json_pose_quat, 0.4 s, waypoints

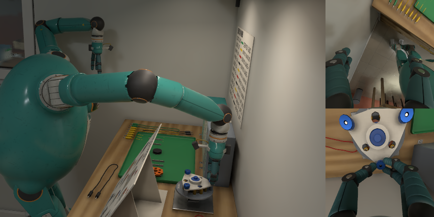R 505 -466 101, 0 0 -100, 49 87 0, 12, tips 0 -15 145, 12 15 146, -12 13 146. L 253 375 299, 0 0 -100, 0 -100 0, 126, tips 0 75 145, 12 -74 147, -12 -74 147. Base. Camera -59 -1386 691, 35 88 -31, 94 -34 7
{"right": {"position": [0.505, -0.466, 0.101], "rotation": [0.000, -0.251, -0.968, 0.000], "gripper": 0.012, "thumb": [0.000, -0.015, 0.145], "index": [0.012, 0.015, 0.146], "middle": [-0.012, 0.013, 0.146]}, "left": {"position": [0.253, 0.375, 0.299], "rotation": [0.001, -1.000, 0.000, -0.002], "gripper": 0.126, "thumb": [0.000, 0.075, 0.145], "index": [0.012, -0.074, 0.147], "middle": [-0.012, -0.074, 0.147]}, "base": [0.000, 0.000, 0.000]}

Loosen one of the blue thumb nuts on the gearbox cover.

{"right": {"position": [0.508, -0.464, 0.103], "rotation": [0.002, 0.208, -0.978, 0.000], "gripper": 0.000, "thumb": [0.000, -0.005, 0.141], "index": [0.012, 0.006, 0.143], "middle": [-0.012, 0.008, 0.144]}, "left": {"position": [0.252, 0.375, 0.298], "rotation": [-0.001, -1.000, 0.000, 0.001]}}
